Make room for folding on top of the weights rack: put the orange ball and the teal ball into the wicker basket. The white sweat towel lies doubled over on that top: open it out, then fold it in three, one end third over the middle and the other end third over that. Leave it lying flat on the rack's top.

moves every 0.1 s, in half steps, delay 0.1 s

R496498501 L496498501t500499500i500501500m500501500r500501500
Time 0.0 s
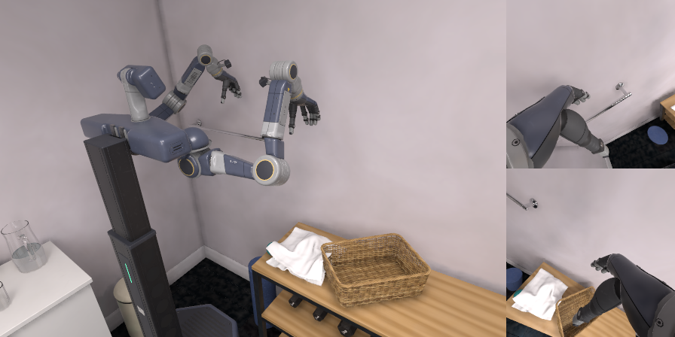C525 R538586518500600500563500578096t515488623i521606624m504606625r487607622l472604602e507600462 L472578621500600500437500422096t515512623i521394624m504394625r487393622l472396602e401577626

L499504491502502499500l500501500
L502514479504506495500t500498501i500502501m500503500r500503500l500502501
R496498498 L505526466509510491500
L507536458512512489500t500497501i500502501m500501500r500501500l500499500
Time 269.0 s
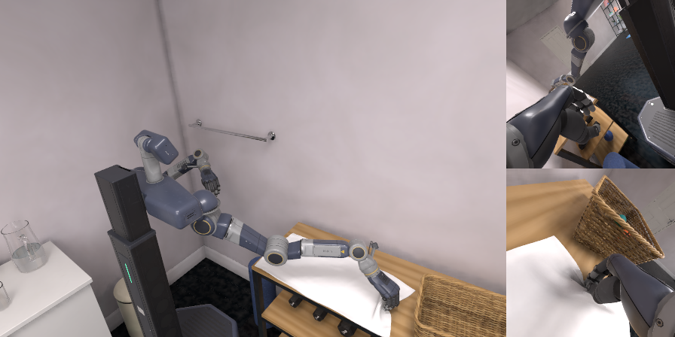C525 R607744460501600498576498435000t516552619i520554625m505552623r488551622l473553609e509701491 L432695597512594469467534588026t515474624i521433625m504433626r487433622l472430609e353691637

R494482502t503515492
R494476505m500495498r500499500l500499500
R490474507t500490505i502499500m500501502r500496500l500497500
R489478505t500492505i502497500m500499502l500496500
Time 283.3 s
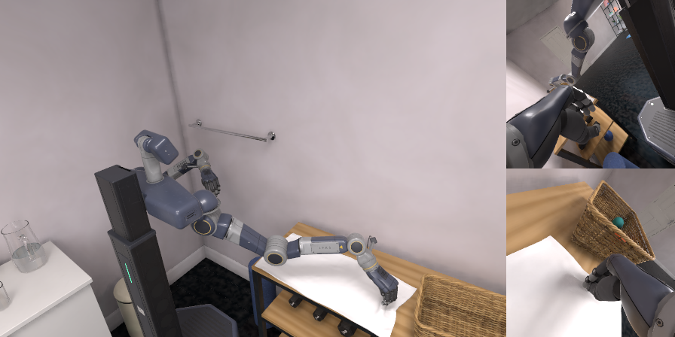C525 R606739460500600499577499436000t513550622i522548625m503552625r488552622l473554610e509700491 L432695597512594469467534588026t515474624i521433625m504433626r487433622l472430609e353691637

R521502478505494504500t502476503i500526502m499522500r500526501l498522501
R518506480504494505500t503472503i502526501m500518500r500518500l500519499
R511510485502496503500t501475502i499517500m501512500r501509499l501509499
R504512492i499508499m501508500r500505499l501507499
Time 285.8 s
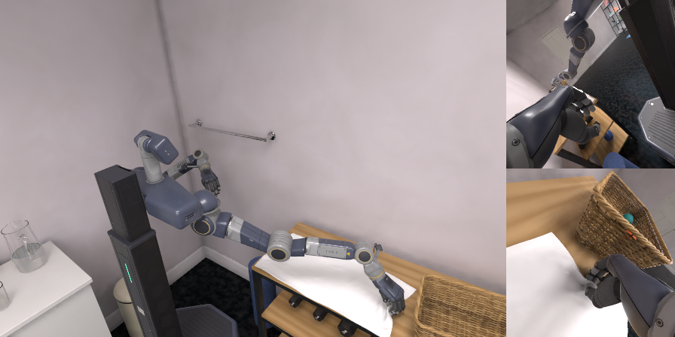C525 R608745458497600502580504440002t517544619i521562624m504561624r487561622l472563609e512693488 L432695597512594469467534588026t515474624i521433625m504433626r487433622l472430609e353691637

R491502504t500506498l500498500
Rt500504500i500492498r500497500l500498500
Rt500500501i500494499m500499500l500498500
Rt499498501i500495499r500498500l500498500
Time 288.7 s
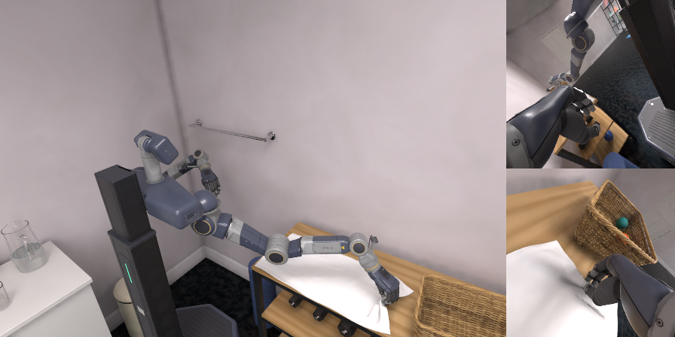C525 R605737460499600500580501440000t516543622i521558626m504555625r487552622l472553609e509701491 L432695597512594469467534588026t515474624i521433625m504433626r487433622l472430609e353691637

R485484513489500485500t502524489
R482482516487500482500r500499500
R479482518484500482500t502524488
R475482520483500480500i499480492m501492496l500499500
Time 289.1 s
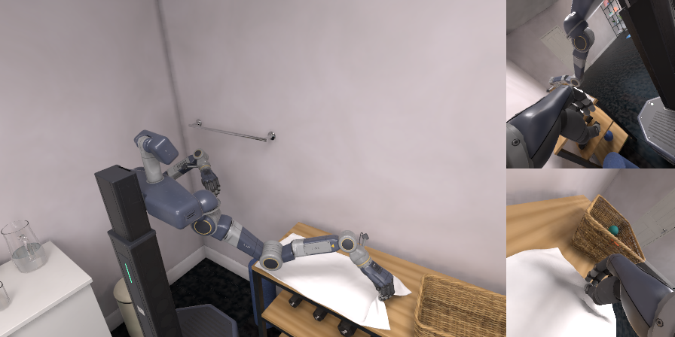C525 R602734463512599490579485440000t516544622i521559626m503556625r487551622l472553609e501712495 L432695597512594469467534588026t515474624i521433625m504433626r487433622l472430609e353691637

R472482523485500479500r500499500
R470480527487500482500m501491496
R467478529488500484500t501524488
R465480533488498484500
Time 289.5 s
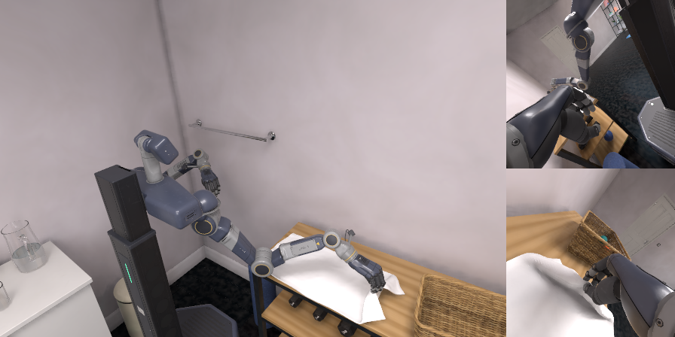C525 R596729469526595480575467443000t519544622i525558626m504555625r487550622l473552609e492722499 L432695597512594469467534588026t515474624i521433625m504433626r487433622l472430609e353691638

R466482535488498487500
R466482535490500490500l500499500
R466484532492500489500
R465486533492498489500
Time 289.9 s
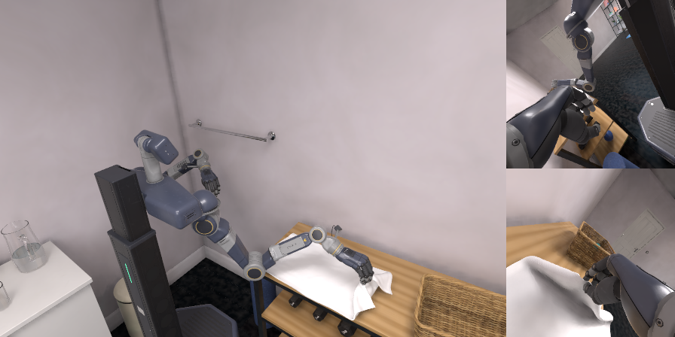C525 R588725477536589473571454447000t519544622i526558626m504555625r487550622l473552609e483729502 L432695597512594469467534588026t515474624i521433625m504433626r487433622l472430609e353691638

R465490533492498489500
R462494533492500489500
R462500533493500490500
R462504533495500494500
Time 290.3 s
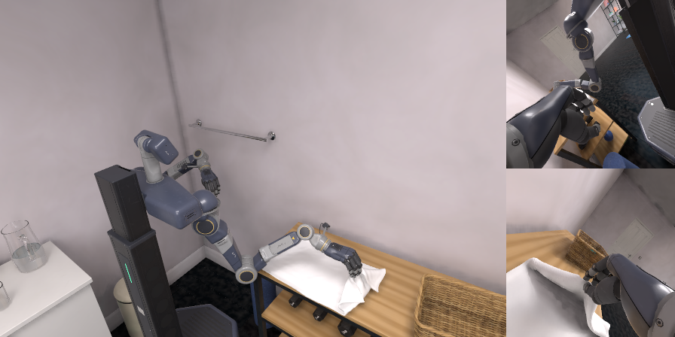C525 R582724483543585468568447450000t519544622i526558626m504555625r487550622l473551609e473734503 L432695597512594469467534588026t515474624i521433625m504433626r487433622l472430609e353691638

R462504533498500497500
R463504531498498497500
R466506532496498498500
R466508532496500498500
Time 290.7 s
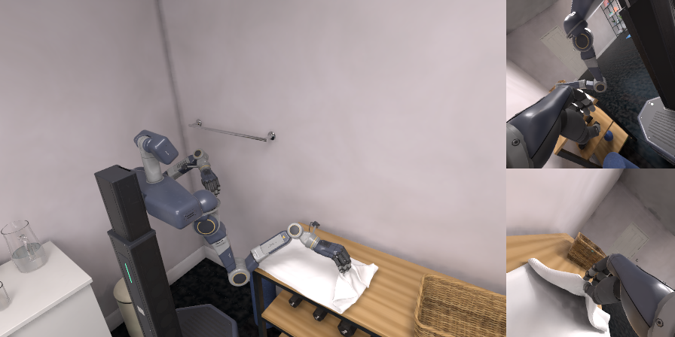C525 R574726490546583467567444452000t519544622i526558626m504555625r487550622l473551609e465737504 L432695597512594469467534588026t515474624i521433625m504433626r487433622l472430609e353691638

R466508532498500497500
R465508533
R466510535498498497500
R466512532
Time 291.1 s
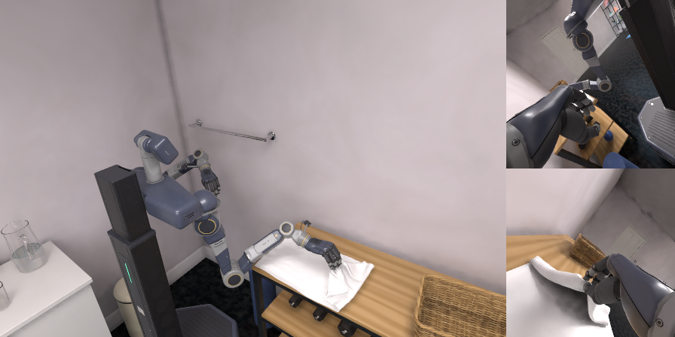C525 R566728499548581465566441454000t519544622i526558626m504556625r487550622l473551609e458738504 L432695598512594469467534588026t515474624i521433625m504433626r487433622l472430609e353691638

R466514532498500497500
R468518531
R470522527
R470526524
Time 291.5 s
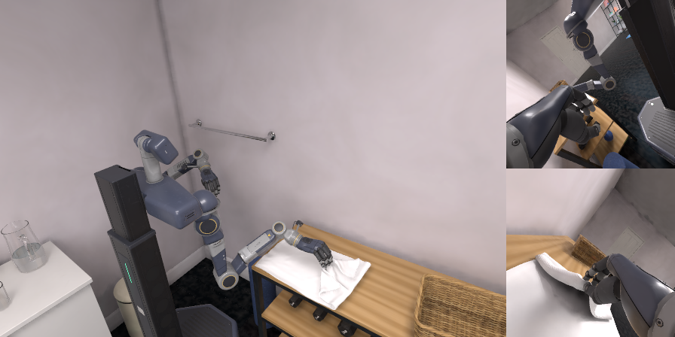C525 R559732505549580465565440454000t519544622i526558626m504556625r487550622l473551609e452740503 L432695598512594469467534588026t515474624i521433625m504433626r487433622l472430609e353691638

R472528523
R476526522
R480524517
R487518512
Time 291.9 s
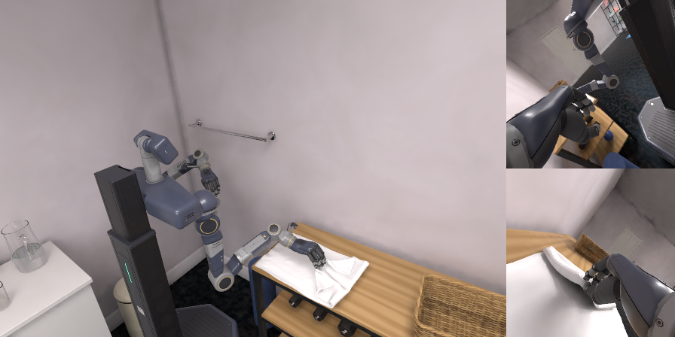C525 R554738510549580465565440454000t519544622i526558626m504556625r487550622l473551609e447740501 L432695598512594469467534588026t515474624i521433625m504433626r487433622l472430609e353691638

R490512507
hold
hold
R499500498
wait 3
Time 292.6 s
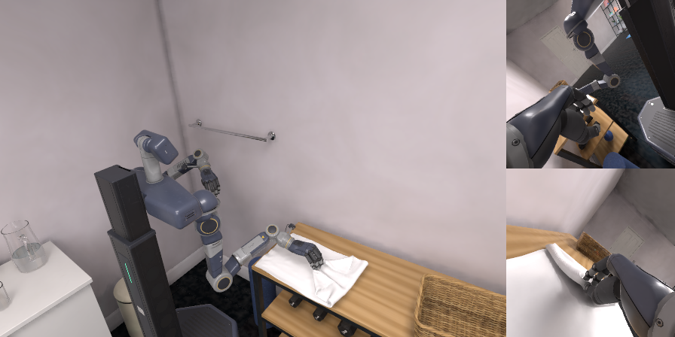C525 R553739510549580465565440454000t519544622i526558626m504556625r487550622l473551609e446740501 L432695598512594468467534588026t515474624i521433625m504433626r487433622l472430609e353691637

R500500497
hold
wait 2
R499496498t500520490i494483493m501493496r500501500l500502500
R499494498t498506497i495492497m500501499r500508500l498508500
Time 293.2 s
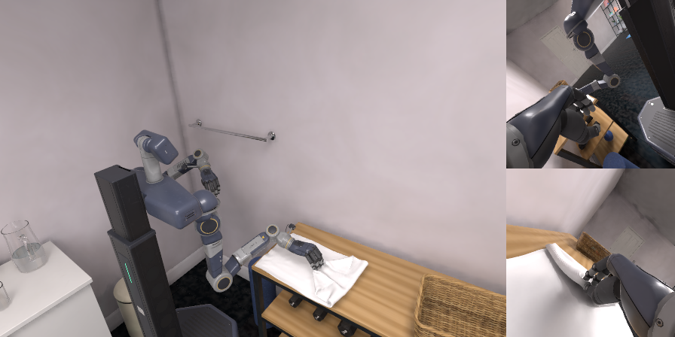C525 R553739510549580465565440454000t518545622i524559626m504555625r487550622l473552609e446740501 L432695598512594468467534588026t515474624i521433625m504433626r487433622l472430609e353691637

R497494500t497488501i498504499m500509500r500512500l498513500
R495492504t498482502i499508499m500512500r500516501l500515500
R490488507t498481502i499509499m500510500r500511500
R487480509501500502500t499489501i499506500m500505500l501506500
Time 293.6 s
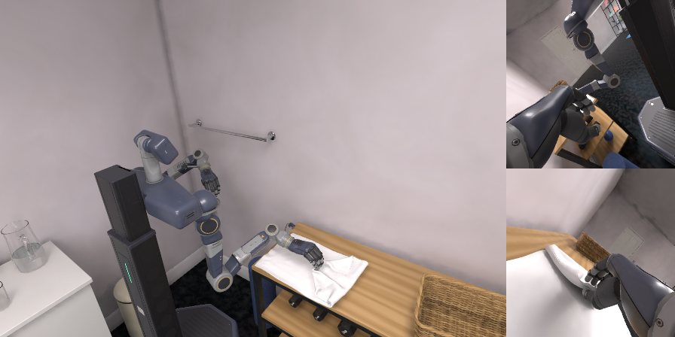C525 R552738511549580465565440454023t515529624i521566625m504567625r487566622l472568609e447740501 L432695598512594468467534588026t515474624i521433625m504433626r487433622l472430609e353691637

R489464508506502508500t500497500i500501500m500501500
R495450506511504515500t500501500
R501454504514506519500
R507462503516508518500
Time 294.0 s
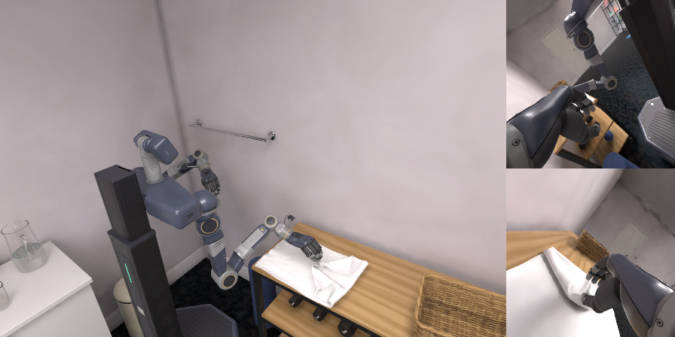C525 R551728513538587470569452447026t515526624i521567625m504568625r487568622l472570609e455739505 L432695598512594469467534588026t515474624i521433625m504433626r487433622l472430609e353691637

R514472499516512518500
R520480500515514517500t500495500i500505500m500505500r500505500l500505500
R526482498516514515500t500492500i500508500m500508500r500508500l500508500
R532484497516514515500e569470519
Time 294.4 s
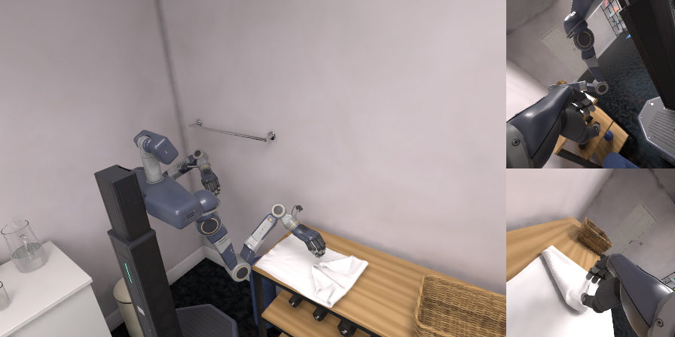C525 R555724514526594477569465436035t515522624i521572625m504572625r487572622l472575610e470734511 L432695598512594469467534588026t515474624i521433625m504433626r487433622l472430609e353691637

R536486491515514514500
R539488489515514514500
R540492491515516514500
R540494491515516514500
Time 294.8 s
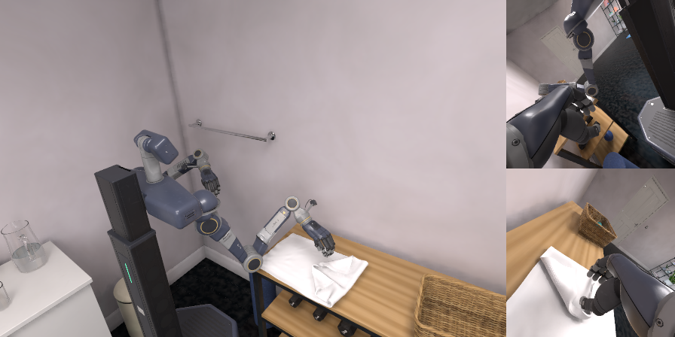C525 R563722512513598486564481426042t515519624i521575625m504576625r487576622l472578609e483727515 L432695598512594469467534588026t515474624i521433625m504433626r487433622l472430609e353691637

R542498489517514513500
R542502487517514513500
R547510483517516510500
R549514482516516508500
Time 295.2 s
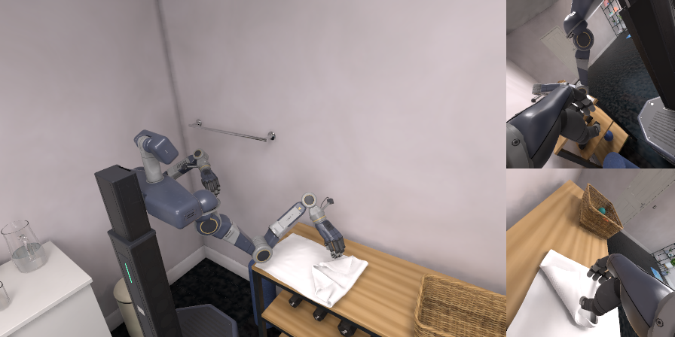C525 R573723510501600497556497417042t515518624i521575625m504576625r487576622l472578609e494718518 L432695598512594469467534588026t515474624i521433625m504433626r487433622l472430609e353691637

R544516483513512508500
R535514484512510506500
R526510488508508504500
R515506494507504503500
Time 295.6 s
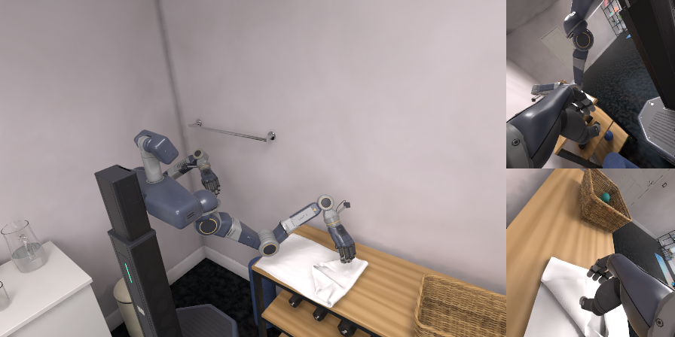C525 R581727508495600507548508413042t515518624i521575625m504576625r487576622l472578609e501710518 L432695597512594469467534588026t515474624i521433625m504433626r487433622l472430609e353691637

R508502497503502500500
hold
hold
hold
R496504495499502498500t500501500i500499500m500499500r500499500l500499500
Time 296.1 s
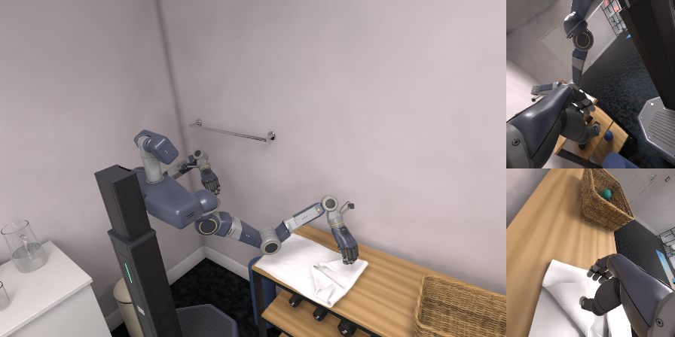C525 R582727507495600507548509413042t515518624i521575625m504576625r487576622l472578609e502709517 L432695597512594469467534588026t515474624i521433625m504433626r487433622l472430609e353691637

R496508491499504498500
R492512486496506498500
R493516483493508497500
R493522483492510496500
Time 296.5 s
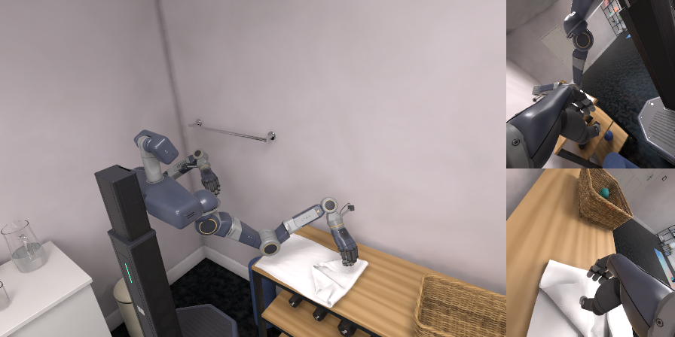C525 R582730505497600505545506411040t515519624i521574625m504575625r487575622l472577609e500711517 L432695597512594469467534588026t515474624i521433625m504433626r487433622l472430609e353691637

R494526485492512496500
R495528489492512496500
R495530494493510497500
R496528495496506498500
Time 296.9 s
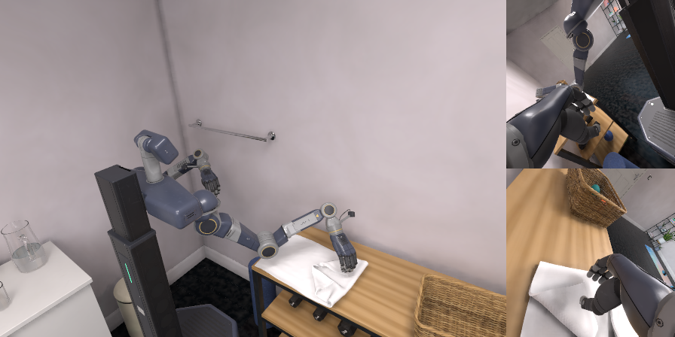C525 R581737502500600499536499407040t515519624i521574625m504575625r487575622l472577609e498714516 L432695597512594469467534588026t515474624i521433625m504433626r487433622l472430609e353691637

R498524497
R499516498
R499510498
R499510498
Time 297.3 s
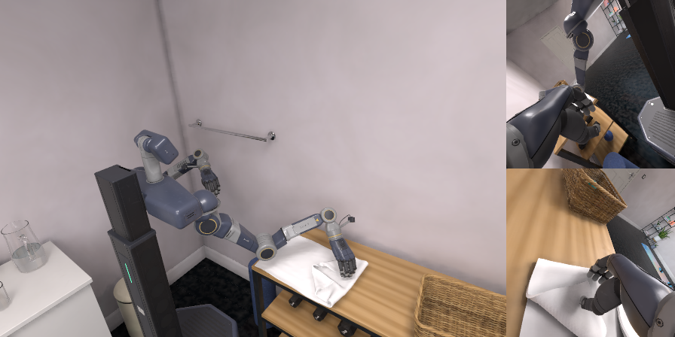C525 R581741502500600498536498407040t515519624i521574625m504575625r487575622l472577609e497715516 L432695597512594469467534588026t515474624i521433625m504433626r487433622l472430609e353691637

R497510500
hold
R498500501t500502500i500498500m500497500r500497500l500497500
R498500501t501510499i500495500m500498500r500495500l500495500
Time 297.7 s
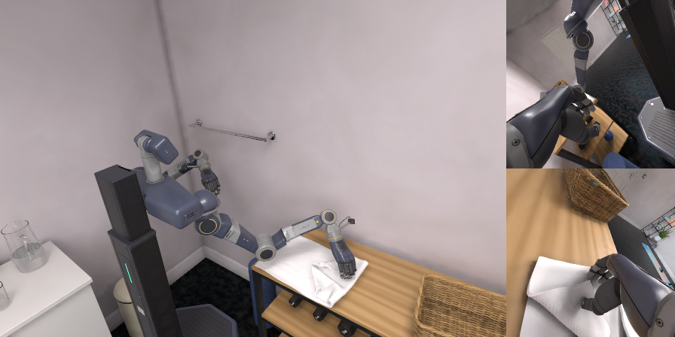C525 R581743502500600498535498407040t515519624i521574625m504575625r487575622l472577609e496716516 L432695597512594469467534588026t515474624i521433625m504433626r487433622l472430609e353691637

R498500504t502521495i499490498m500495499r500495500l500495500
R496498505t503531490i499484496m500492498r500496500l500496500
R495498504t502525491i500486496m500491498r500496500l500496500
R497498502t501515495i500490498m500492499r500495500l500495500
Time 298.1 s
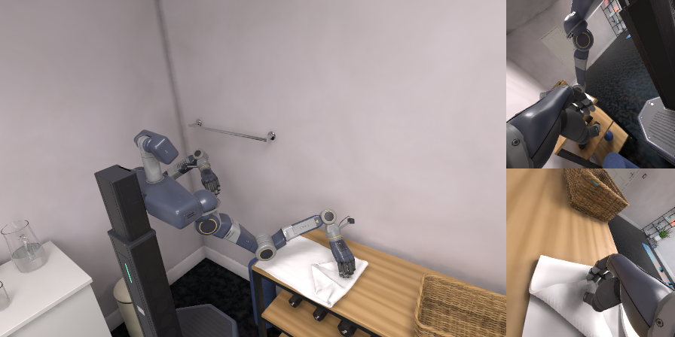C525 R581743503500600498535498407006t517544618i520561623m504567624r487569622l472571609e496716516 L432695598512594469467534588026t515474624i521433625m504433626r487433622l472430609e353691637

R496498505i500491498m500494499r500494500l500494500
R497498507t501510497i499490498m500495500r500495500l500495500
R496498505t501511496i499489497m500496499r500495500l500495500
R496498505i500488497m500496500r500496500l500496500
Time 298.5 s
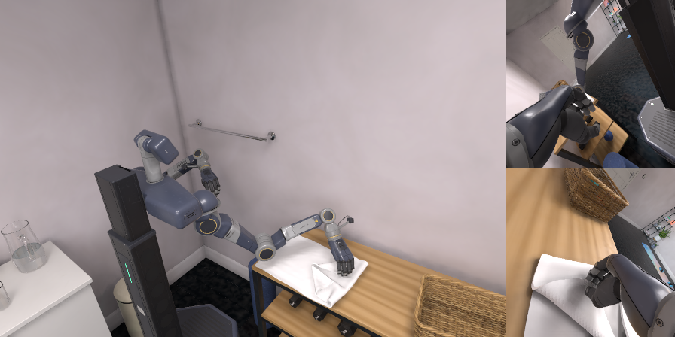C525 R580743504500600498535498407000t517546619i520561624m504561623r487562622l472564610e496716517 L432695597512594469467534588026t515474624i521433625m504433626r487433622l472430609e353691637

R496500505t501509497i500489497r500496500l500496500
R497500502t500505499i500490498r500497500
Rt499502500i499493498m501498500r500497500l500497500
Rt499499501i500494499
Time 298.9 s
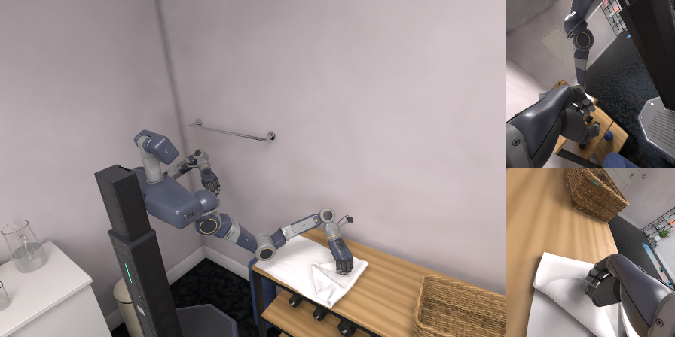C525 R580743505500600498536498407000t517545621i521561625m504559624r487557622l472559610e496716517 L432695597512594469467534588026t515474624i521433625m504433626r487433622l472430609e353691637

Rt499497501i500495499m500499500r500498500l500498500
Rt499497501
Rt500504499i499493498m500498500l500499500
Rt500510497i499491497m500497499r500499500
Rt502519492i499486495m500494498l500499500
Rt502521490i499484494m500493497r500498500l500498500
Rt502521489i499483493
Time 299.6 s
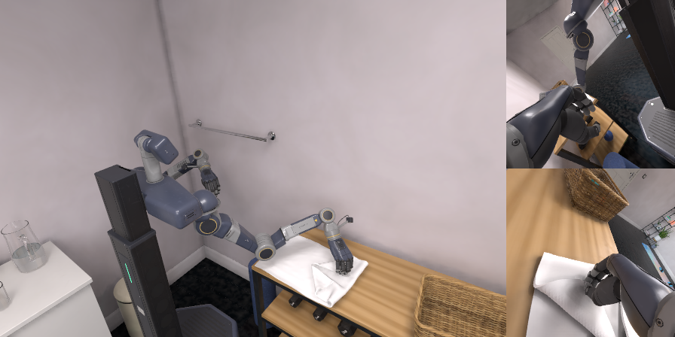C525 R580743505500600498536498407000t516544622i519559625m503557624r487554622l473555610e496716517 L432695597512594469467534588026t515474624i521433625m504433626r487433622l472430609e353691637

Rt502521489m501493497
R497496500i500482493r500499500
Rt503521489l500499500
R497490500t503522489
R498484501r500499500
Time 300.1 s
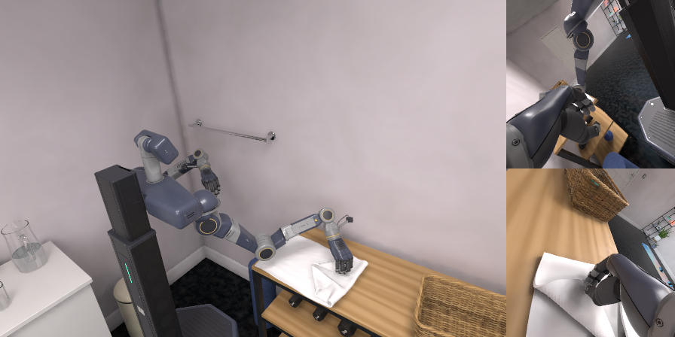C525 R580742505500600498535498407000t516544622i520559626m504557624r487553622l473555610e496716517 L432695597512594469467534588026t515474624i521433625m504433626r487433622l472430609e353691637

R498478504
R496474508
R494470509
R493472510
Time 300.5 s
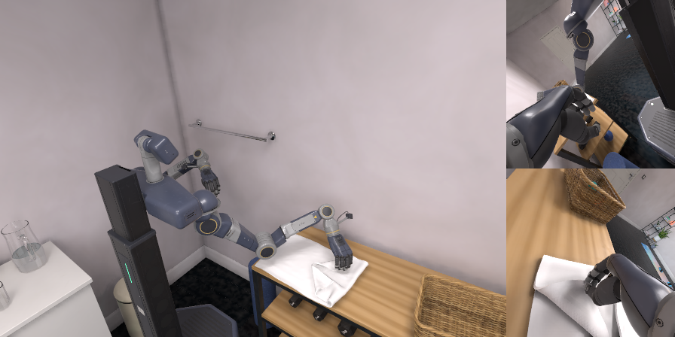C525 R579737506500600498536498407000t516544622i520559626m504557624r487552622l473554610e497715518 L432695597512594469467534588026t515474624i521433625m504433626r487433622l472430609e353691637

R495484506
R497494502
hold
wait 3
R498494504499500498500
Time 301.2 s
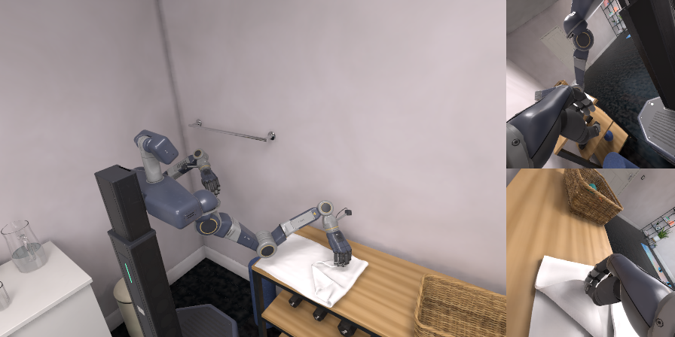C525 R579735507500600498536498407000t516544622i520559626m504557624r487552622l473554610e497714519 L432695597512594469467534588026t515474624i521433625m504433626r487433622l472430609e353691637

R495488511
R493484517496500498500
R492482523493498497500
R491482529490498497500
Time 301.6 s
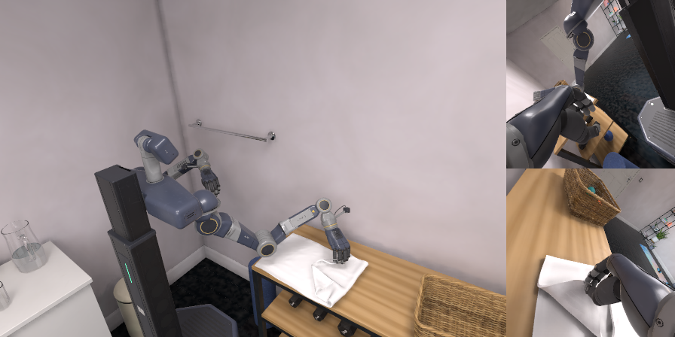C525 R578732511502600494536494407000t516544622i520559626m504557624r487552622l473554610e497714520 L432695597512594469467534588026t515474624i521433625m504433626r487433622l472430609e353691637

R492482533490498497500
R490488537490498497500
R488496538490498497500
R488502538490498497500
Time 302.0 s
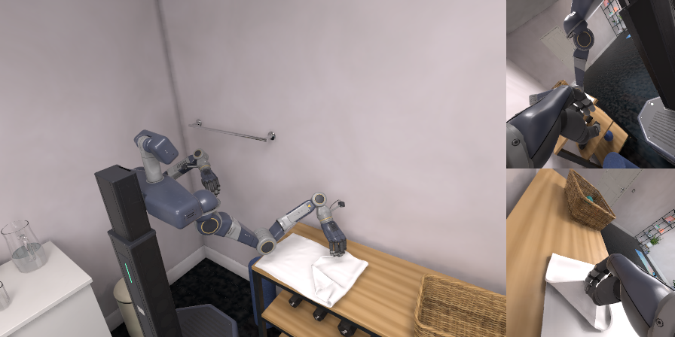C525 R576730519504599488537487408000t516545622i520559626m504557624r487552622l473554610e496714524 L432695598512594469467534588026t515474624i521433625m504433626r487433622l472430609e353691637

R491504539493498497500
R491508536495498496500m500492497
R490510534495496496500
R492514533493496497500
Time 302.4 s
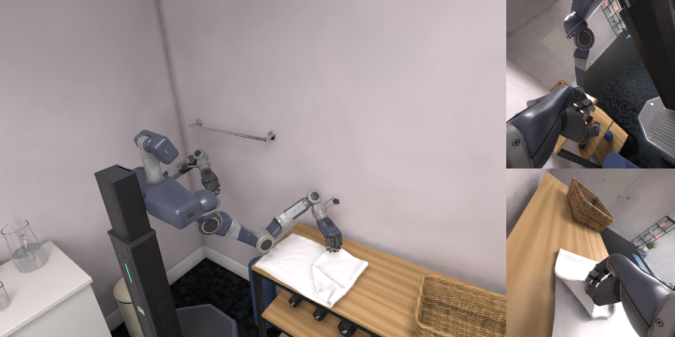C525 R574732528508598482539481410000t516545622i520559626m503556625r487552622l473554610e494714527 L432695598512594469467534588026t515474624i521433625m504433626r487433622l472430609e353691637

R493516535494498499500i500481493l500499500
R495520534496498498500
R496522528496498498500
R495524521r500499500
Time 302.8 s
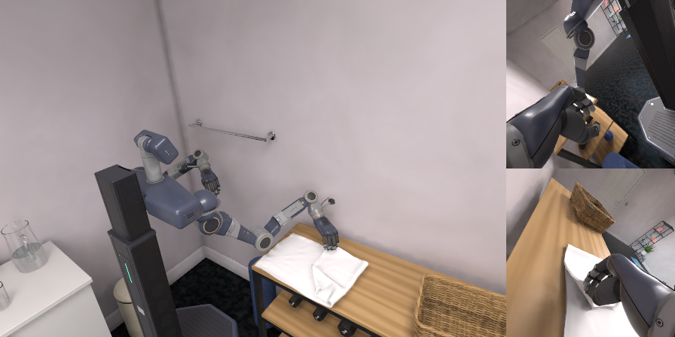C525 R573736534509597479540477411000t517544622i521559626m503556625r487552622l473554610e492714530 L432695598512594469467534588026t515474624i521433625m504433626r487433622l472430609e353691637

R495520516499498498500t502523489
R495516511
R496510505
R497504502i499480492m501492496l500499500
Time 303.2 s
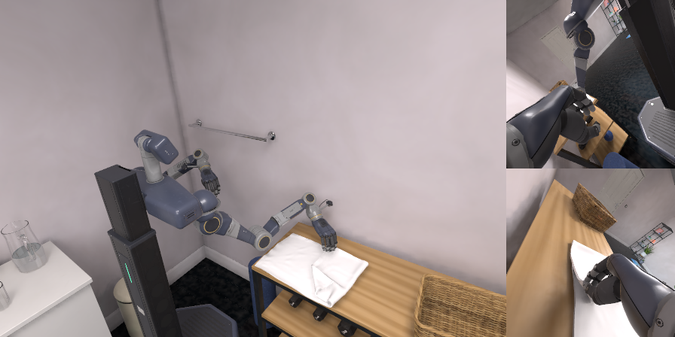C525 R573740537510597478540476412000t517545622i521559626m503556625r487551622l473553610e491715531 L432695598512594469467534588026t515474624i521433625m504433626r487433622l472430609e353691637

Rt502523488r500499500
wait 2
Rm501493497
hold
Rt500520490i496483493m501495498r500501500l499501500
R498500501t498506497i496492496m500501499r500507500l499505500
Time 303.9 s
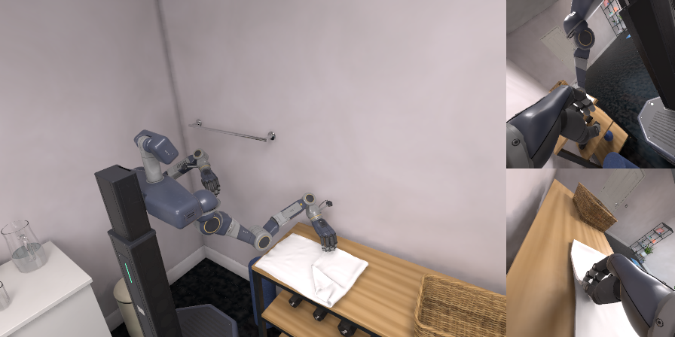C525 R573740537510597478540476412000t518545622i524559626m504554624r487550622l473553610e491715531 L432695598512594469467534588026t515474624i521433625m504433626r487433622l472430609e353691637

R498500504t497489502i497502499m500508501r500510500l499509500
R497498510t497483502i498506499m500511501r500514500l500512500
R497492512t497482502i499506499m500510501r500508500
R493486515t499490501i499505500m500505500r500505500l501506500
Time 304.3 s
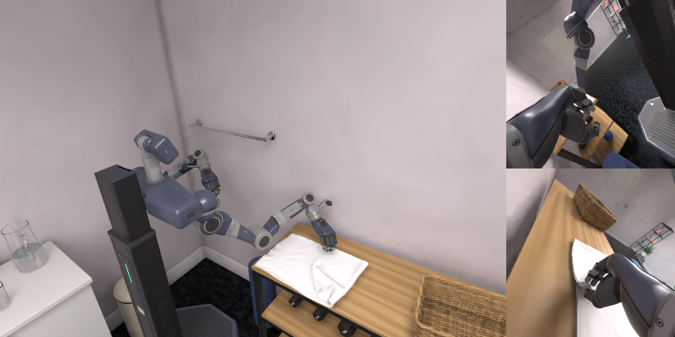C525 R572740539510597478540476412019t515531624i521564625m504565625r487564622l472565610e491714532 L432695598512594469467534588026t515474624i521433625m504433626r487433622l472430609e353691637

R493470510500496500500t500497500m500501500r500502500
R492448503501492502500l500502500
R492440496505486504500t500501500
R491452487505478504500
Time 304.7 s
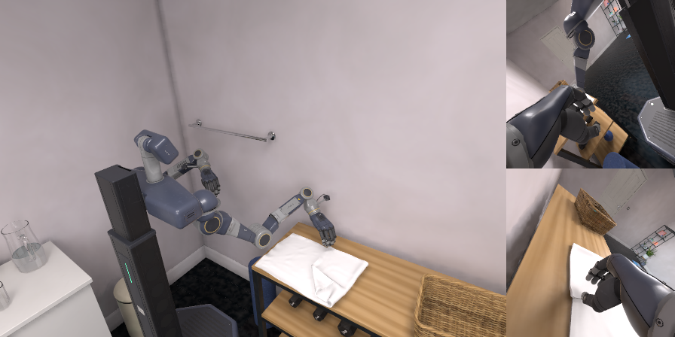C525 R571731540510598481546478414023t515528624i520566625m504566625r487566622l473568610e491713532 L432695598512594468467534588026t515474624i521433625m504433626r487433622l472430609e353691637

R490468475504472505500i501499500
R491478464505470506500
R490482453506470505500t500491500i500509500m500509500r500509500l500509500
R486486443505470504500
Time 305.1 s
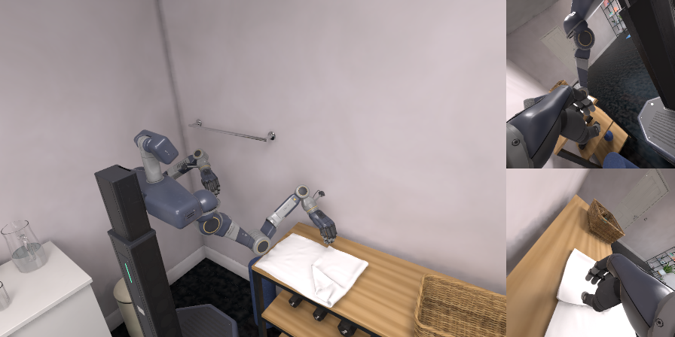C525 R569725533509599487565484426026t515526624i521567625m504568625r487568622l472570610e488720525 L432695598512594468467534588026t515474624i521433625m504433626r487433622l472430609e353691637

R484488437504470505500i500507500
R486492433504468505500m500502500
R487494435506468505500
R488496439506470505500
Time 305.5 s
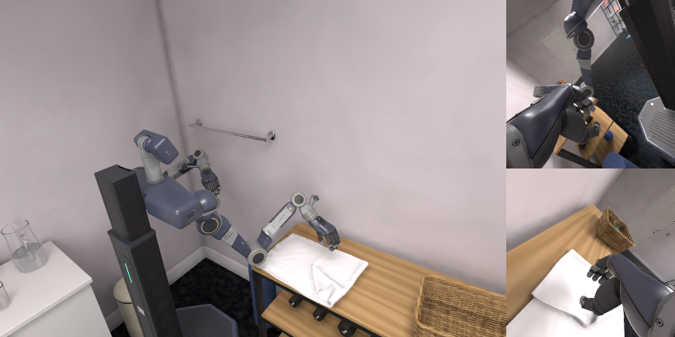C525 R566723518508599493583490445040t515519624i521574625m504574625r487575622l473577610e484726517 L432695597512594468467534588026t515474624i521433625m504433626r487433622l472430609e353691637

R487498445504470505500
R485498449501468504500e491514464
R486498451501468504500
R488500452501470504500
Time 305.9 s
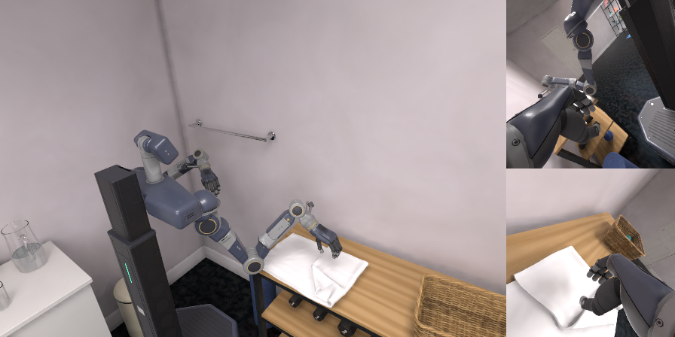C525 R563723507506600496594493467040t515519624i521574625m504574625r487575622l473577610e482729509 L432695597512594468467534588026t515474624i521433625m504433626r487433622l472430609e353691638

R487504455501470504500
R487506455501468504500
R487508455502468503500
R488512457504470505500
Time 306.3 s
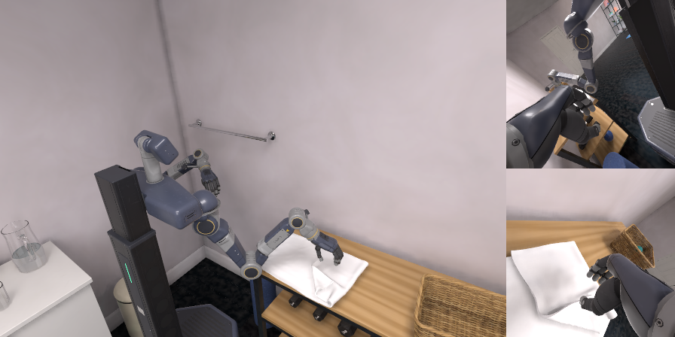C525 R561725497503600498599497490040t515519624i521574625m504574625r487575622l473577610e481730504 L432695597512594469467534588026t515474624i521433625m504433626r487433622l472430609e353691638

R491514460501472504500
R491512464501474504500
R493512473501480504500
R494508482501486502500
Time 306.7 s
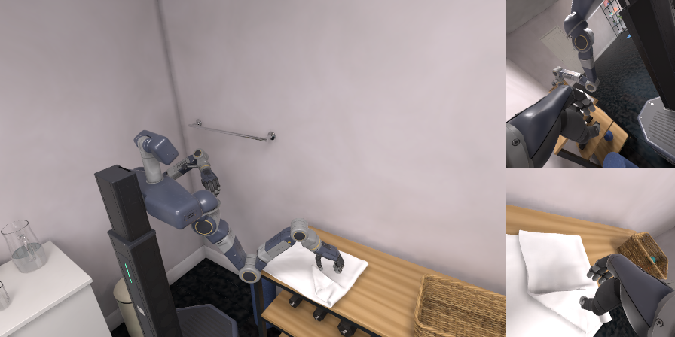C525 R560728491500600499600500506040t515519624i521574625m504574625r487575622l473577610e481730500 L432695597512594469467534588026t515474624i521433625m504433626r487433622l472430609e353691638

R495504489500492500500
hold
hold
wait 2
R498500501500496500500t500504500i500496500m500496500r500496500l500497500
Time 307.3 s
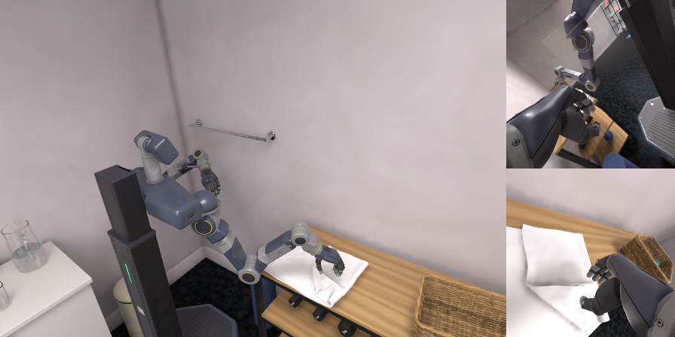C525 R559729490500600499599500510040t515519624i521574625m504574625r487575622l473577610e481730499 L432695597512594469467534588026t515474624i521433625m504433626r487433622l472430609e353691638

R497500502500492503500t501505500i500498500m500499500l500496500
R495502504500488503500t501514498i500494499m500497499
R495504506500484503500t500503500i500498500m500499500
R493510507500480503500t501510498i500494499m500496499
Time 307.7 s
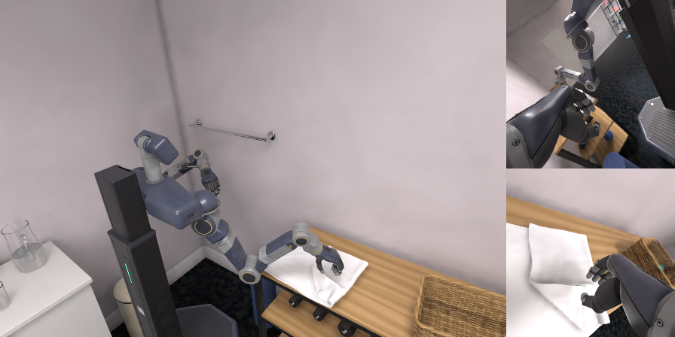C525 R558729491498600498598502519026t516529623i521569625m504571625r487571622l473573610e481730499 L432695597512594469467534588026t515474624i521433625m504433626r487433622l472430609e353691638

R493512507500478503500t499494501i500501501m500499501
R492516506501478504500
R495518504499480506500
R497522502499480506500
